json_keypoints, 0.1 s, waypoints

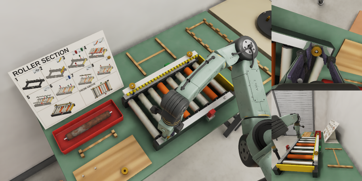R 474 197 943, 0 0 -100, -29 96 0, 26. Base. Camera 236 486 1815, 46 -29 -84, -55 -84 -2
{"arm": {"points": [473.9, 197.3, 1062.8, 480.8, 175.5, 942.8, 467.4, 219.1, 942.8]}, "base": [0.0, 0.0, 0.000]}

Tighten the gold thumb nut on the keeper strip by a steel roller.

{"arm": {"points": [474.6, 196.7, 1063.5, 468.8, 179.7, 943.5, 480.7, 213.6, 943.5]}, "base": [0.1, 0.5, 0.000]}
